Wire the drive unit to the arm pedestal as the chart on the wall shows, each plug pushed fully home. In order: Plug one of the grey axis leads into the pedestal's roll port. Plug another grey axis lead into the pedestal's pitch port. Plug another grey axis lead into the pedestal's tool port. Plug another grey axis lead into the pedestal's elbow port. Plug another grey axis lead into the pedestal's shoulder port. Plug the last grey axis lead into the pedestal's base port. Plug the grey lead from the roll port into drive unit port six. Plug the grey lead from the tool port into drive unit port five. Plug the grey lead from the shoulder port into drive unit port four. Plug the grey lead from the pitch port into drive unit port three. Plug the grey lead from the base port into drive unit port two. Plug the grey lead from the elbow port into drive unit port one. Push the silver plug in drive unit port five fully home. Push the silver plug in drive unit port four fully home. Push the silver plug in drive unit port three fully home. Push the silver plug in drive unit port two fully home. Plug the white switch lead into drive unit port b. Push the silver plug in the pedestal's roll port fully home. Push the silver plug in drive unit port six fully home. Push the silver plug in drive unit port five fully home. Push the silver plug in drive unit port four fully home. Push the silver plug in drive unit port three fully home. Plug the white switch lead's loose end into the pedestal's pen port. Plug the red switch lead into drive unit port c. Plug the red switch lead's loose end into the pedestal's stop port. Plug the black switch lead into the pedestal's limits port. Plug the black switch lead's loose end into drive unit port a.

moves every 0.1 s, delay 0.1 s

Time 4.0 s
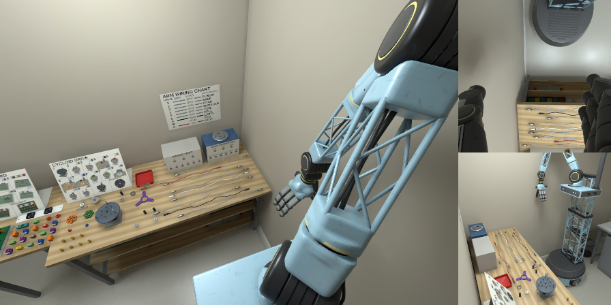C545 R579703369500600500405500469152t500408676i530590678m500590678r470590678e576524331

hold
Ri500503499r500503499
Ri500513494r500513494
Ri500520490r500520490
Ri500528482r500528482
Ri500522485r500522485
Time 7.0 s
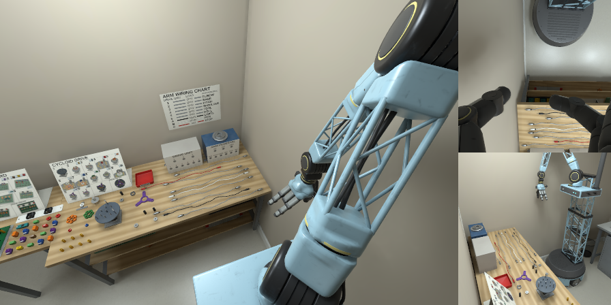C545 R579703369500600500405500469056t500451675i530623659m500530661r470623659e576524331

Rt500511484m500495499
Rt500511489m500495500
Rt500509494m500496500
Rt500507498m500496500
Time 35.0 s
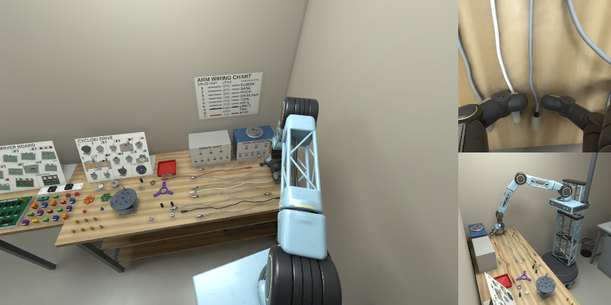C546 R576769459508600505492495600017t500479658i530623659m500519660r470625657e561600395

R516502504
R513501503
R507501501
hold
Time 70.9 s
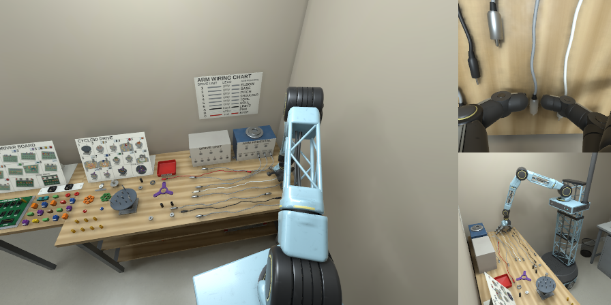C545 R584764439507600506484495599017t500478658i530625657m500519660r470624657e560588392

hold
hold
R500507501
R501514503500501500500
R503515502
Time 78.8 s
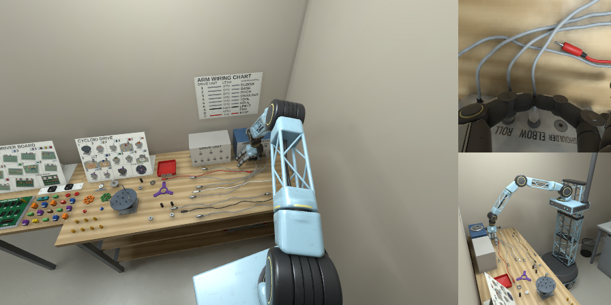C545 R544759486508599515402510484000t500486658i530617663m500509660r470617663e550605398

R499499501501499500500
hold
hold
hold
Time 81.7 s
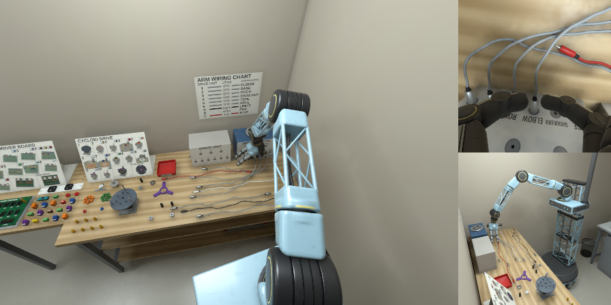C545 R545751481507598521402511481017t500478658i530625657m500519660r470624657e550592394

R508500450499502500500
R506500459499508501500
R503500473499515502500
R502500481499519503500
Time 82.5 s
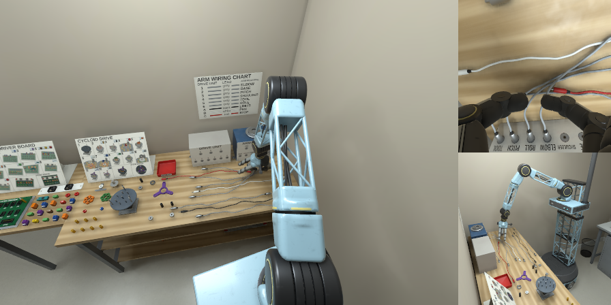C545 R548751455508598519401506512017t500478658i530625657m500519660r470624657e542578390

R504500482500520502500
R502500481500519502500
R501500482500519502500
R502500482499519503500
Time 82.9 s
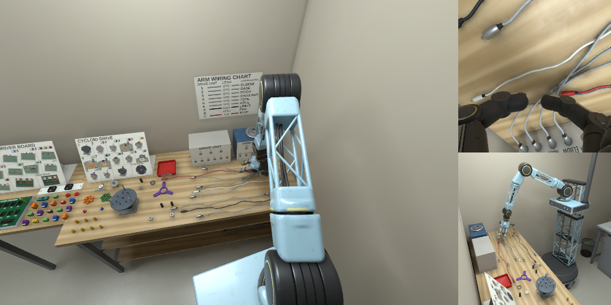C545 R550751447510598516408503539017t500478658i530625657m500519660r470624657e537576388

R503500483499519503500
R503500482500519502500
R502501482500519502500
R501502481500519502500
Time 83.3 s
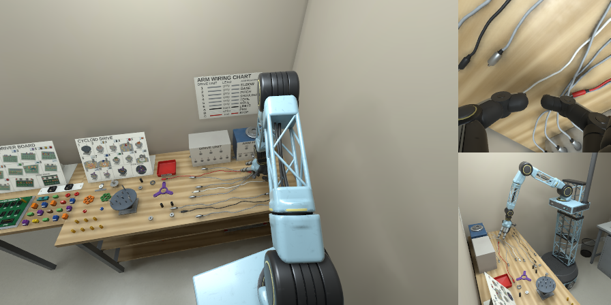C545 R550751439510599513424499565017t500478658i530625657m500519660r470624657e534574387

R503502482500520503500
R502503482499519503500
R502504483499519503500
R502506483500519502500
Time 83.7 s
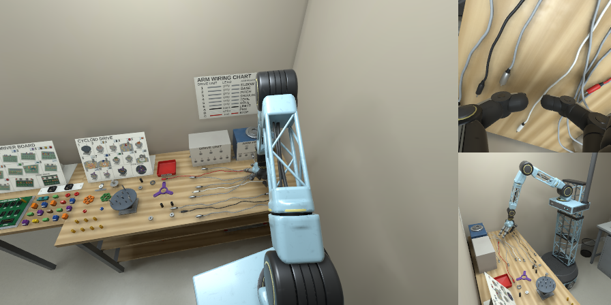C545 R551752432510599510444497583017t500478658i530625657m500519660r470624657e534573387

R503508484500520502500
R502510485500519502500
R502513487500519503500
R501516488500517503500
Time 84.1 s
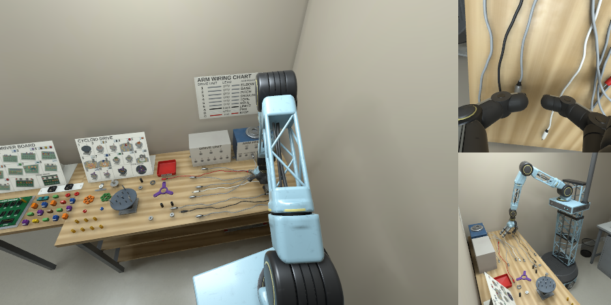C545 R552755425509599508470495595017t500478658i530625657m500519660r470624657e535575388

R501517490500514502500
R501518491500508501500
R501516492
R501510495
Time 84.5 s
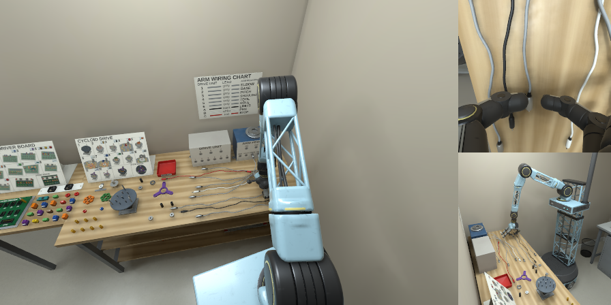C545 R553762421508599507486495599017t500478658i530625657m500519660r470624657e537581391

hold
hold
hold
hold
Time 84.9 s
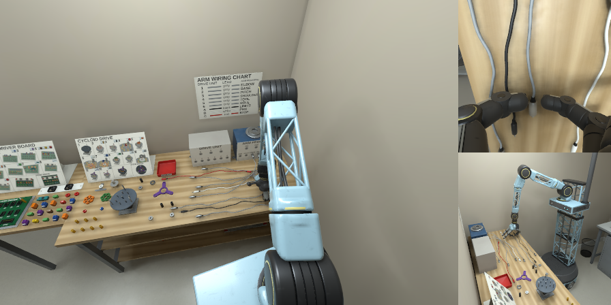C545 R553764420508599507486494599017t500478658i530625657m500519660r470624657e537581391

R504507500500499500500
R508513501500498500500
R509516501
R507512502500499500500
R503507500
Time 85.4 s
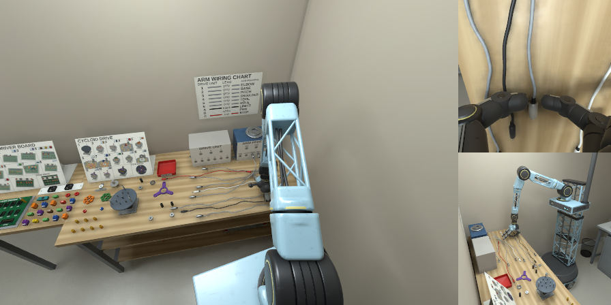C546 R556769421508599507484495599017t500478658i530625657m500519660r470624657e540587393

hold
hold
hold
Rt500503500m500498500
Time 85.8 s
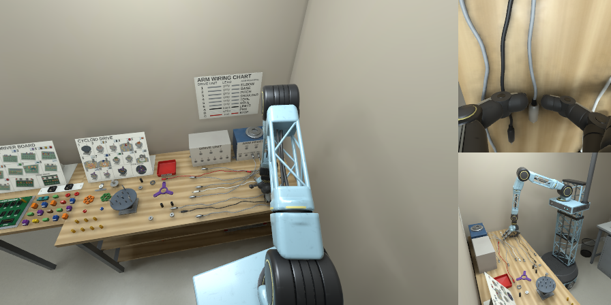C545 R556770421508599507484495599017t500478658i530625657m500519660r470624657e541587393

Rt500506500m500495500
hold
Rm500495500
Rt500503500m500495500
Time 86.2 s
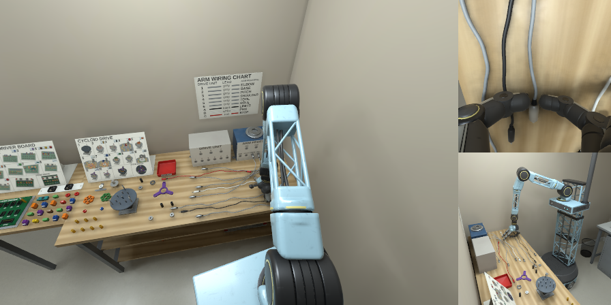C545 R556770421508599507484495599010t500482658i530625657m500516660r470624657e541587393

Rt500503500m500495500
Rt500504500m500495500
Rt500504500m500495500
Rt500502498i500499501m500495497
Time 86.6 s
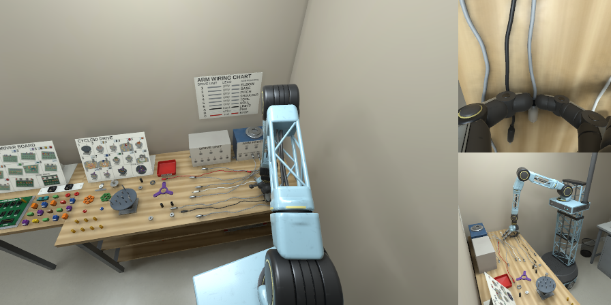C545 R556770421508599507484495599002t500485658i530625657m500511660r470624657e541587393

Rt500503498i500497503m500494497r500497503
Ri500495504r500495504
Rm500494497
Ri500498502
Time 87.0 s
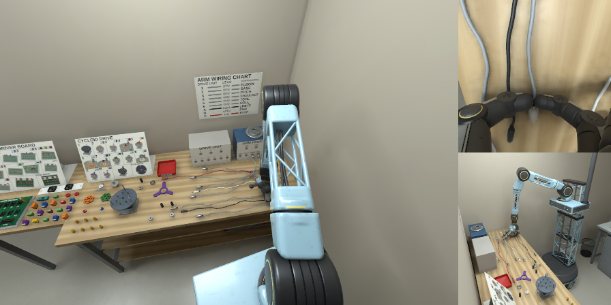C545 R556770421508599507484495599001t500486658i530622659m500510660r470623659e541587393

Ri500498502r500498502
Ri500497502r500498502
Ri500499500
Ri500500499r500499501
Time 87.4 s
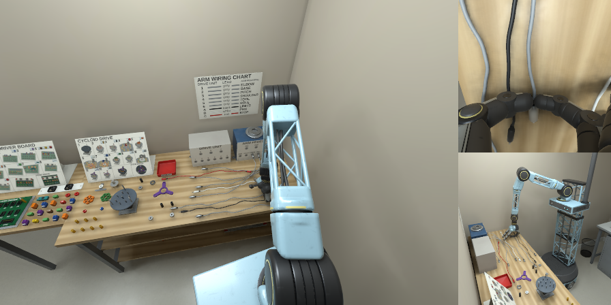C545 R556770421508599507484495599000t500486658i530619662m500509660r470619662e541587393

R500498500i500500501
R500496500
R500492500r500502498
R500489500
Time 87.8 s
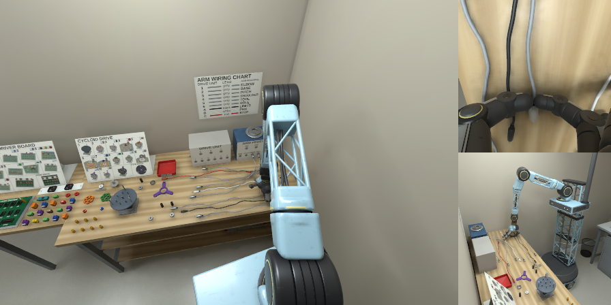C545 R556769421508599507484495599000t500486658i530618662m500509660r470618663e541586393

R500485500i500501499
R500485500r500498501
R500489500
Ri500499500
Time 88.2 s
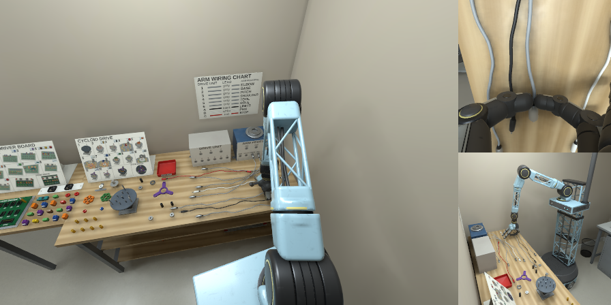C545 R556764421508599507484494599000t500486658i530618663m500509660r470619661e540581391

hold
hold
R502494507500495500500
R504487514499490499500
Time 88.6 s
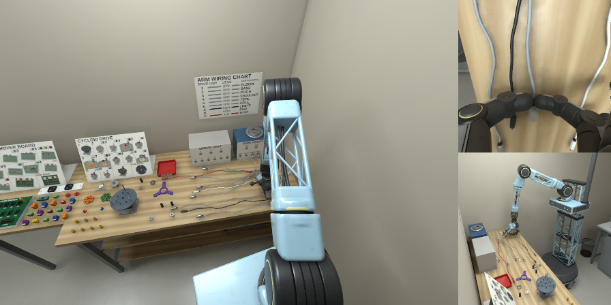C545 R556763421508599507483495598000t500486658i530617663m500509660r470617663e541580390

R504484519499485498500
R502485519499482498500
R500487520500481498500
R498489520500481498500e493496498
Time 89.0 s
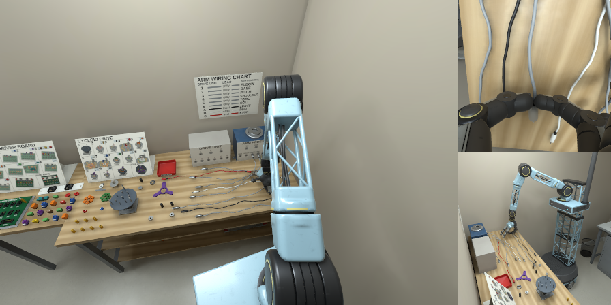C545 R558757428509599507462496592000t500486658i530617663m500509660r470617663e541577389

R494492520500481497500e490499500
R490494520500480497500e491500500
R489496520500480497500e493502501
R489498520500481498500e494503501
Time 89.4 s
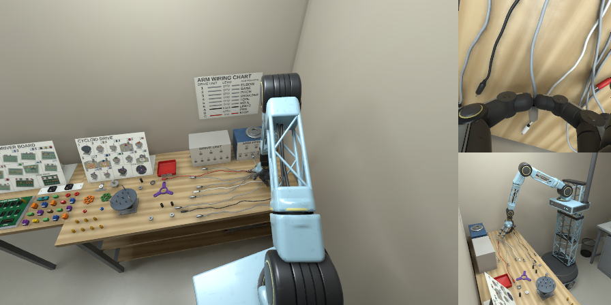C545 R556754436510599509441498581000t500486658i530617663m500509660r470617663e538576389

R487499519499481498500
R485499518499481498500
R485499518500481498500
R485500518500481498500
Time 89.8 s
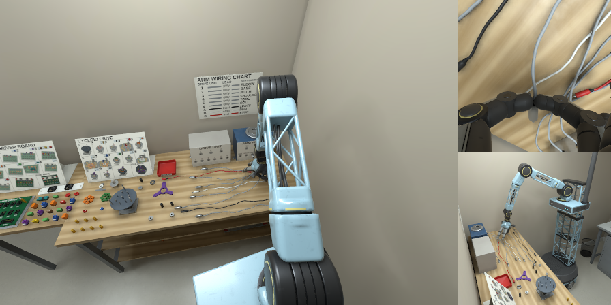C545 R550753444510599511421501561000t500486658i530617663m500509660r470617663e536578389

R486501519500481498500
R486501519500481498500
R486501519500480498500
R487502518500480498500
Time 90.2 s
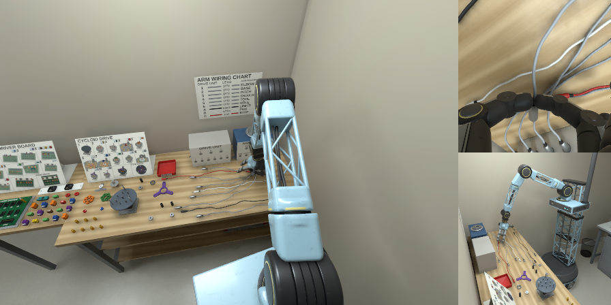C546 R544754452509599513406504534000t500486658i530617663m500509660r470617663e535581391

R488502519500481498500
R488502520500481498500
R489503520500481498500
R490505521500481498500
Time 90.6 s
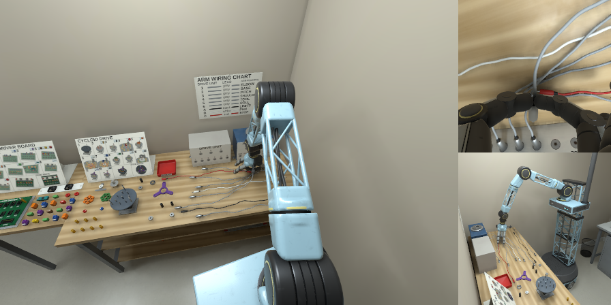C546 R539754459509599515401507511000t500486658i530617663m500509660r470617663e536584392

R493507524500483498500
R493508528500486498500
R494509531500492499500
R494507532
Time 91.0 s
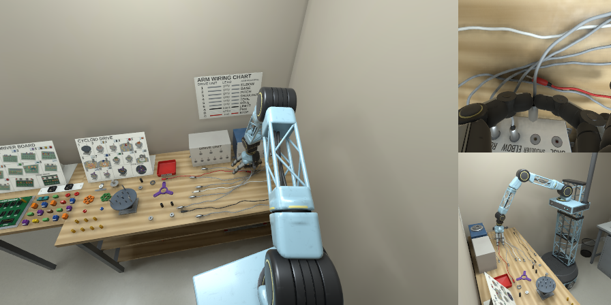C545 R536757469508598516401510486000t500486658i530617663m500509660r470617663e539591395

R496504527
R497501520
R498500511
hold
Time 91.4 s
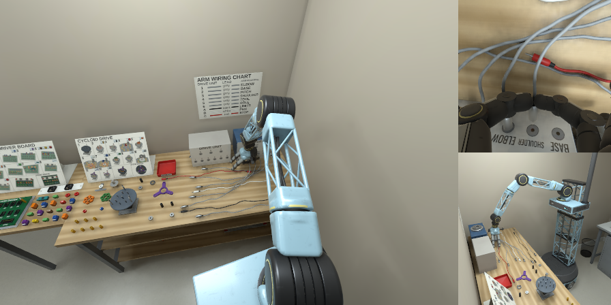C545 R534759480508598516402511484000t500486658i530617663m500509660r470617663e540600397

hold
R500499500
hold
hold
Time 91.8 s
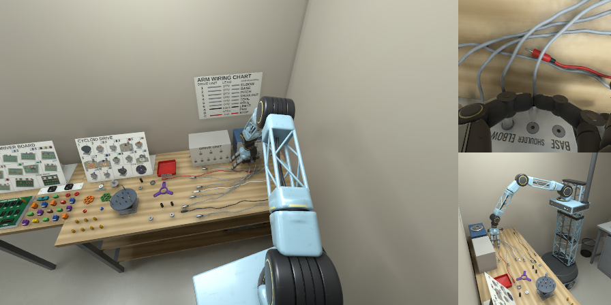C545 R533759481508598516402511484000t500486658i530617663m500509660r470617663e540600397

R500498503
R499497507
R499498508
R499500506
R499500505
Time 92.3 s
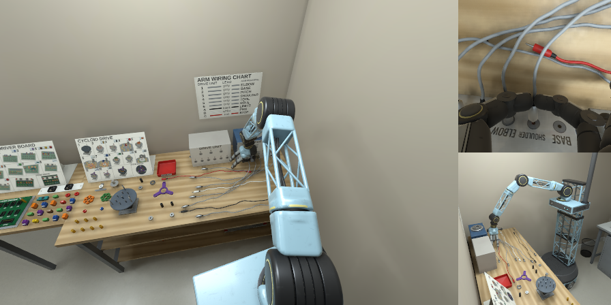C545 R533759483508598516402511484000t500486658i530617663m500509660r470617663e540601397

R499499505500499500500
hold
hold
R499500501
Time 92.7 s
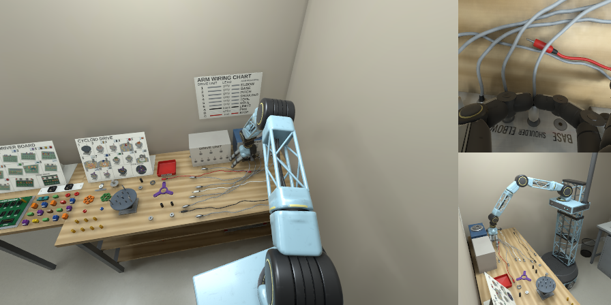C545 R533759484508598516402511483000t500486658i530617663m500509660r470617663e541603398

hold
hold
R499499502502499500500
R498498503504498501500
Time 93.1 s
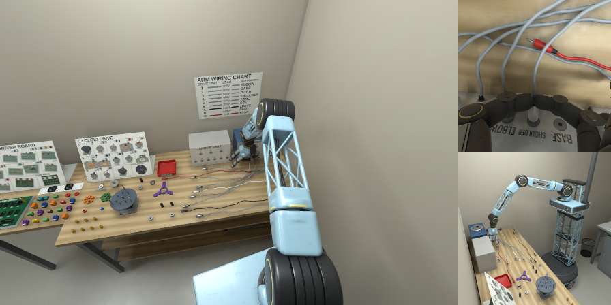C545 R533759484508598516402511483000t500486658i530617663m500509660r470617663e541603398

R497497505505498501500
R497496506505498501500
R496497507
R497497509503499501500
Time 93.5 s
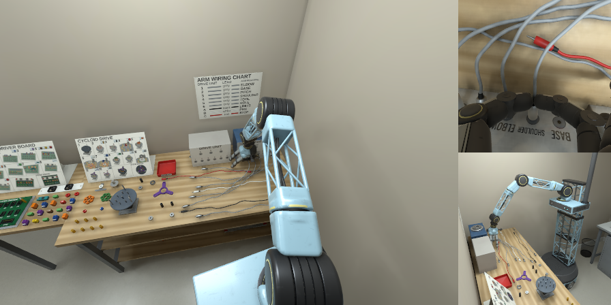C545 R532758485506597521402511482000t500485658i530617663m500509660r470617663e540601397

R497497510
R498497510
hold
R498497508
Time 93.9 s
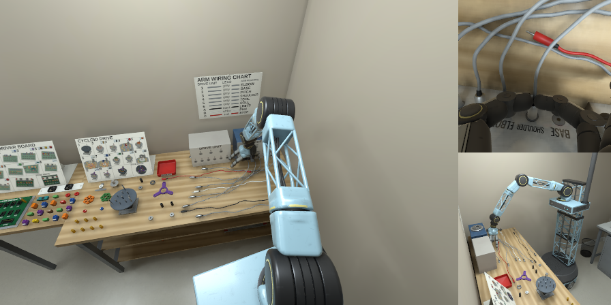C545 R532758486506597523402510481001t500485659i530617663m500509660r470617663e540601397

hold
hold
R499498504t500503498i500501500m500496498r500501500
R500500501t500499498i500504497m500502499r500504497
R500500500t500495499i500506495m500508500r500506495
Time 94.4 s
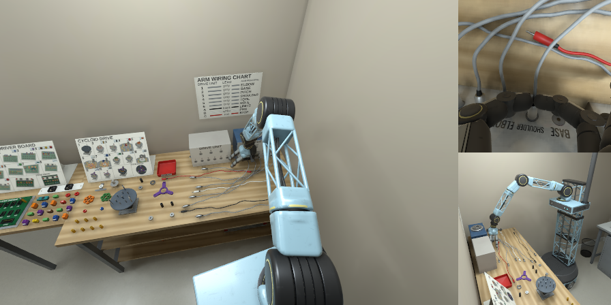C545 R532758486506597524402510481001t500485659i530618662m500509660r470618662e540601397

Rt500494500i500506495m500510501r500506495
Rt500494500m500509501
Rt500497500
Rm500501500
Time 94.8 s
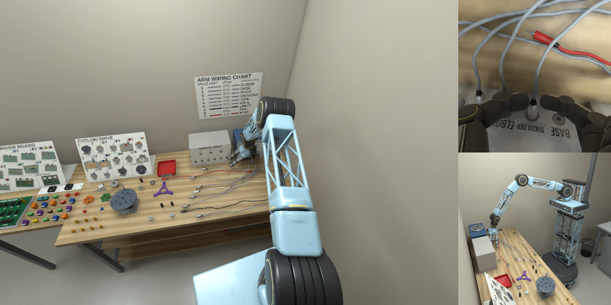C545 R532758486505597524402510481016t500479658i530624657m500519660r470625657e540601397

R500499500
R500495499
R501490496
R502483490
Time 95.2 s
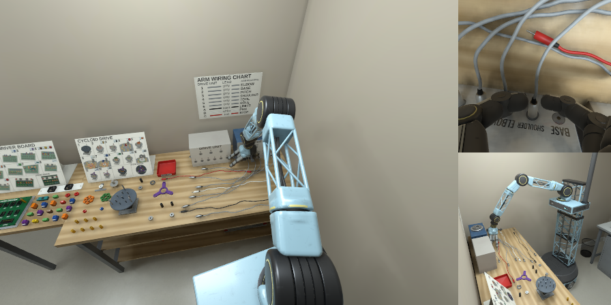C546 R532757486505597524402510481017t500479658i530625657m500519660r470625657e540600397

R504480483
R509484473
R516494464
R522500456
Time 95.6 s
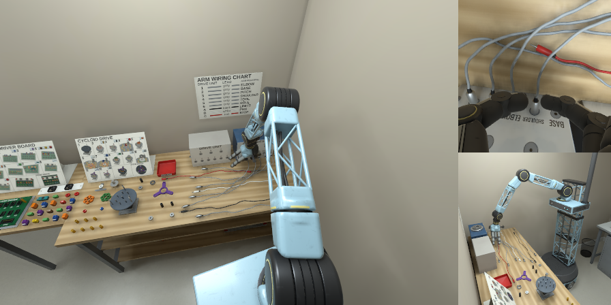C545 R535751478505597524402510481017t500479658i530625657m500519660r470625657e541590394

R525500454499502500500
R523500460499509501500
R520500469499516502500
R518501475499519502500
